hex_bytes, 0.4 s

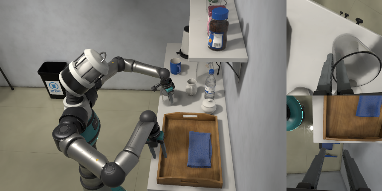R 1 1081 896, 17 99 -2, 97 -17 -15, 39. L 88 1239 1458, 17 98 13, -38 -5 92, 7. Camera 1285, -4 63 77, 100 7 0

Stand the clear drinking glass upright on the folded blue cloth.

80080080080080080081D7CD7EB7A7800800800FE8
